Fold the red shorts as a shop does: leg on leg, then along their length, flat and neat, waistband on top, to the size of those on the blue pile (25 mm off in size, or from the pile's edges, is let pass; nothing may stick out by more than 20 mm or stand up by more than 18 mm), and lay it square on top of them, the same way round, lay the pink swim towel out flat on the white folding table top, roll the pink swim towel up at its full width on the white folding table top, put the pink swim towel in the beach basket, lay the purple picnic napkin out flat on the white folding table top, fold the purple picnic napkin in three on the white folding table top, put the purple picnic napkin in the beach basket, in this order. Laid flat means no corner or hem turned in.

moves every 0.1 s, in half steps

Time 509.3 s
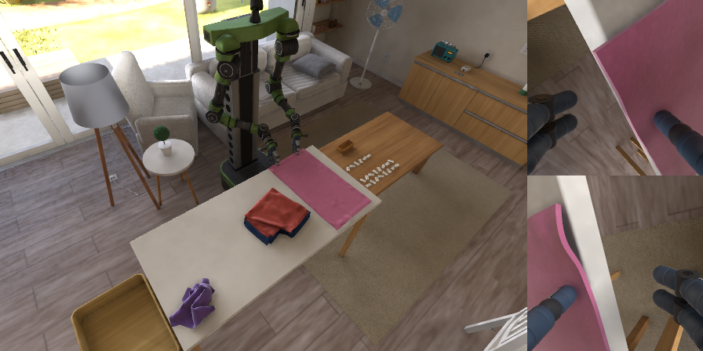C548 R540839587528582450461557572066t500457646i512541647m488541647e438784645 L578839615505582443507443418067t500543645i512459647m488459647e539783737

Lt500497501
hold
hold
Rt500502499 Lt500497500
hold
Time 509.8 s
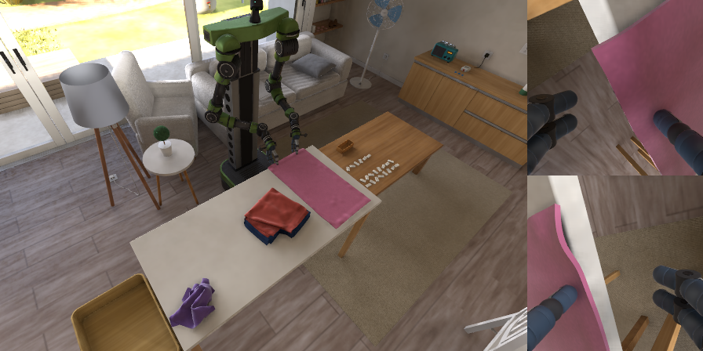C548 R538839588528582450461557572065t500458645i512541647m488541647e436783644 L577839617505582443507443419066t500542646i512459647m488459647e538782739

hold
R499504506 L502510509
R496504508t500501500 L499510511
R496504508 L499510511t500497499
hold
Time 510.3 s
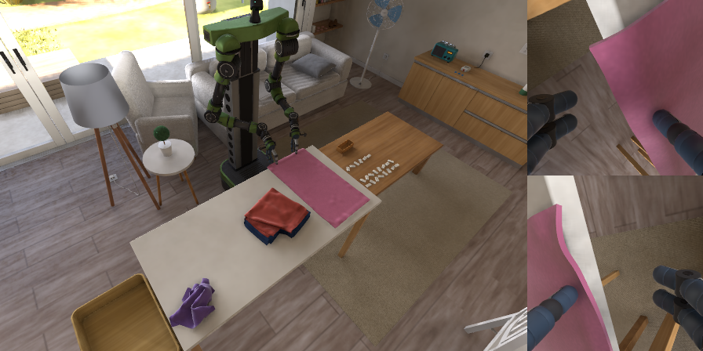C548 R538839589528582450460557572065t500458645i512541647m488541647e436783644 L577839618505582443507443418066t500542646i512459647m488459647e538782740

hold
Rt500501501
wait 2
Lt500499500
R506502498 L507508502
R510496490 L510504497
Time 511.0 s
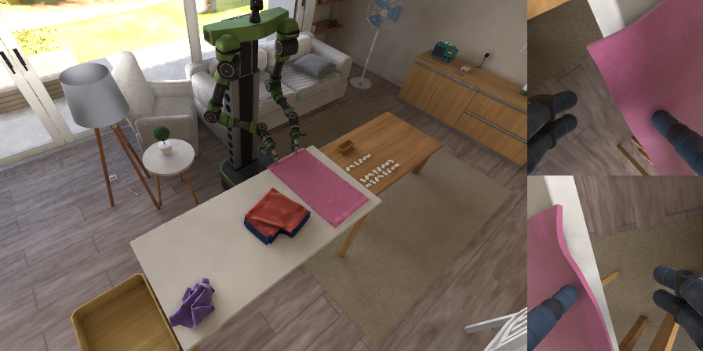C548 R538839589528582450460557572065t500458646i512541647m488541647e435783644 L576839618505582443507443418065t500541645i512459647m488459647e538782740

R516492482 L513500490
R517490476 L514498486t500500501
R519490475t500499500 L514496486
R517490476 L514494486t500501500
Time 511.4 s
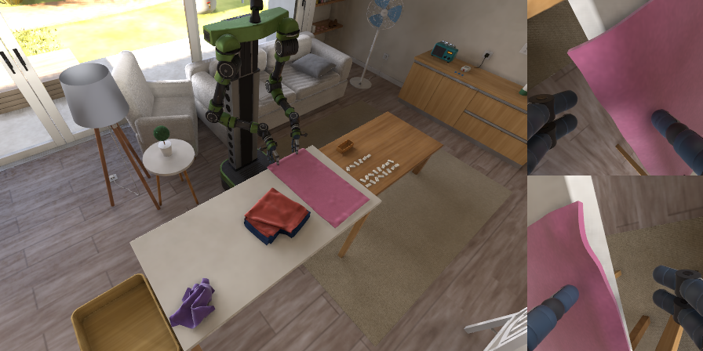C548 R540837586528582450461557572065t500459646i512541647m488541647e438784645 L578837615505582443507443418065t500541646i512459647m488459647e539783738

R518490478 L513494484t500501500
R518490478 L513494484
R515492480 L513498487
R511496489 L511502494
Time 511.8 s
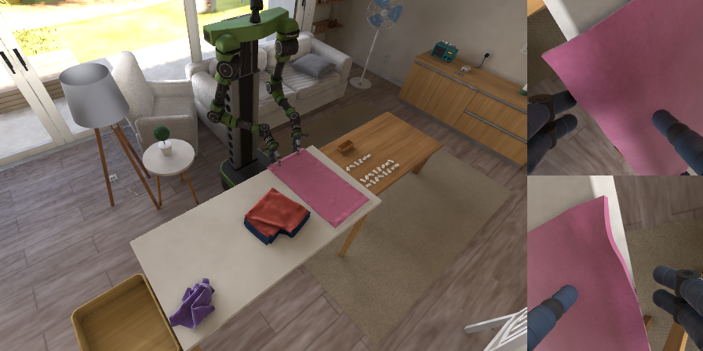C548 R542835582528582450460557572065t500458646i512541647m488541647e440784646 L579835612505582443507443418065t500542646i512459647m488459647e540784736

hold
R504502499
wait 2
Rt500508500i500492500m500492500 Lt500492500i500508500m500508500
Rt500512500i500488500m500488500 Lt500488500i500512500m500512500
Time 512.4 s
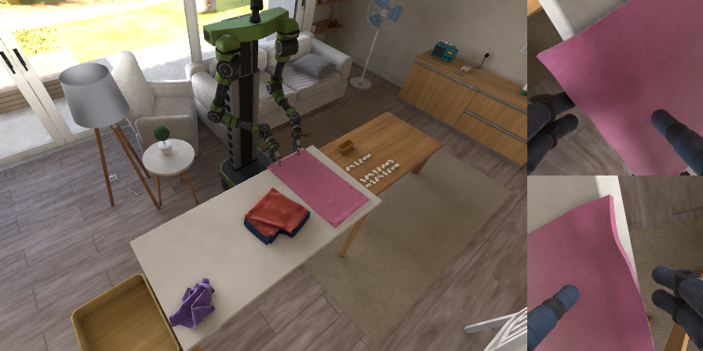C548 R542834582528582450461557572059t500461646i512538647m488538647e441785647 L579835612505582443507443418059t500539646i512462647m488462647e540784736

Rt500512500i500488500m500488500 Lt500488500i500512500m500512500
Rt500512500i500487500m500487500 Lt500488500i500512500m500512500
Rt500506500i500495500m500495500
Rt500506499i500495499m500495499 Lt500495498i500504499m500504499
